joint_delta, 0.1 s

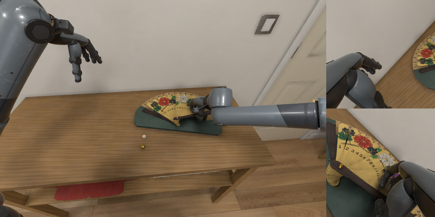R joints 84 55 -106 103 45 -34 72, 628 -81 56, 0 0 -100, 92 39 0, 11, tips 17 27 108, 26 66 109, 6 44 75, -13 40 67. L joints 30 62 7 127 63 -106 38, 516 319 345, 0 0 -100, -100 0 0, 96, tips 17 13 122, 29 -106 123, 6 -107 125, -18 -107 121. Torso joints 649. Base. Head 8 45. Camera 130 12 586, 70 10 -71, 14 -99 0

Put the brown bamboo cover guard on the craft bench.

R499500500499500500500499t500501500i500499500m500500500r500500500 B500500500
